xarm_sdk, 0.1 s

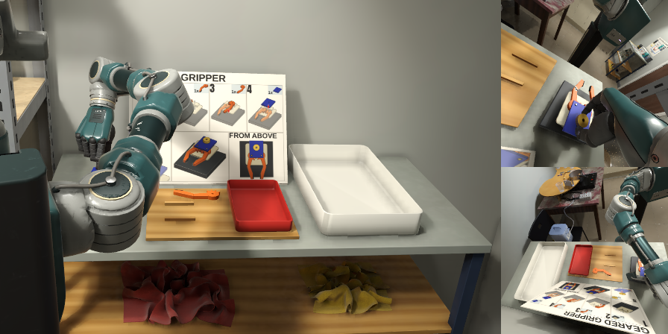R 564 -278 85, 1 -1 -100, -85 53 -1, 13, tips 14 28 124, 15 67 126, 7 45 63, -10 43 56, -22 42 51. Base. Camera -683 12 656, 80 -44 -41, -46 -89 7
arm.set_servo_cartesian([563.7, -278.2, 84.8, -179.3, 0.1, -122.0])
arm.set_gripper_position(119)
arm.move_thumb(14.3, 27.6, 124.0)
arm.move_index(14.9, 66.9, 125.8)
arm.move_middle(6.9, 45.2, 62.6)
arm.move_ring(-10.1, 43.2, 55.6)
arm.move_little(-21.9, 41.6, 51.2)
base.move(0.0, 0.0, 0.0)

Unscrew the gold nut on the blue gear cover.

arm.set_servo_cartesian([563.3, -278.3, 84.1, -179.5, 0.2, -153.1])
arm.set_gripper_position(137)
arm.move_thumb(14.8, 25.7, 124.0)
arm.move_index(15.0, 67.9, 125.8)
arm.move_middle(6.9, 44.5, 62.4)
arm.move_ring(-10.4, 42.7, 55.7)
arm.move_little(-21.2, 40.9, 51.4)
base.move(0.1, 0.0, 0.0)
